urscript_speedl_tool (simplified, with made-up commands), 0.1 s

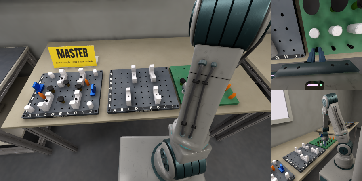R 294 596 372, 0 100 1, 100 0 6, 11. Base. Head -1 54. Camera 644, 0 81 58, 100 0 0

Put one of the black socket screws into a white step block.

speedl(in_tool([0.001, 0.000, -0.110, 0.00, 0.00, 0.00]), a=5)
rq_move(255)
set_base([0.000, 0.000, 0.00])
set_head([0.00, 0.00])
